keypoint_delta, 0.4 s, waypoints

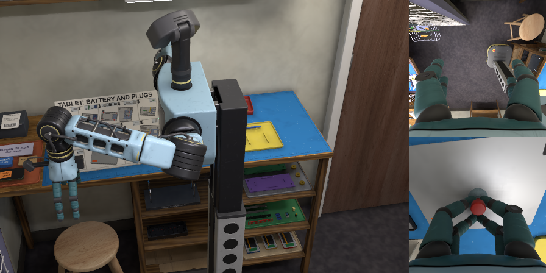R -129 1349 2030, 0 100 0, 99 0 17, 4, tips 19 -9 130, 19 11 130, -19 4 130, -19 -6 130. L -336 886 960, 0 100 0, -16 0 99, 112, tips 19 66 131, 19 -66 131, -19 -66 131, -19 66 131. Base. Camera 2227, 0 59 81, 100 -1 0

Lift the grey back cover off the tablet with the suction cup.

R499500500505501502496501500t500499500i500501500m500501500r500499500 L500500500 B500500500
